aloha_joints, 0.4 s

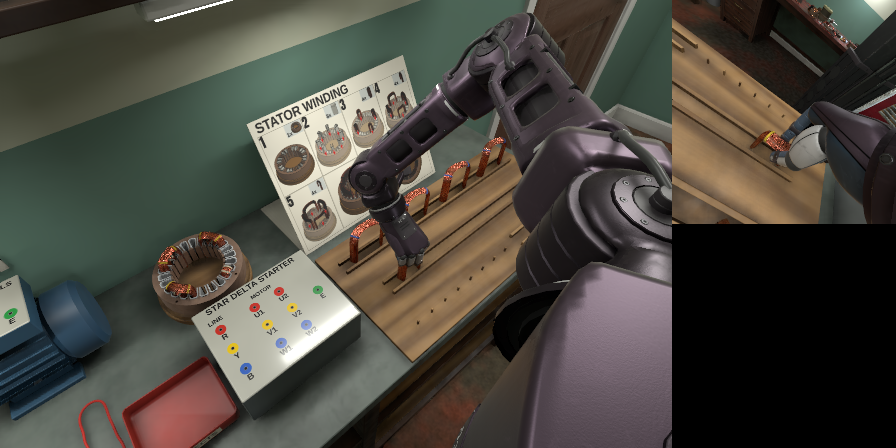R joints 97 74 -145 97 106 -70 -139, 252 -410 69, 2 -16 -99, -90 43 -9, 2, tips 13 27 105, 14 46 106, 5 37 62, -8 34 55, -18 33 50. Torso joints 748. Base. Camera 161 58 674, 32 -59 -74, -90 -43 -4
[1.693, 1.294, -2.530, 1.696, 1.842, -1.225, -2.428, 0.02, 0.013, 0.027, 0.105, 0.014, 0.046, 0.106, 0.005, 0.037, 0.062, -0.008, 0.034, 0.055, -0.018, 0.033, 0.050, 0.748, 0.000, 0.000, 0.000]

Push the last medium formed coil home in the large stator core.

[1.694, 1.294, -2.530, 1.696, 1.842, -1.225, -2.428, 0.00, 0.013, 0.031, 0.103, 0.014, 0.042, 0.104, 0.005, 0.037, 0.058, -0.008, 0.034, 0.052, -0.018, 0.033, 0.048, 0.748, 0.000, 0.000, 0.000]
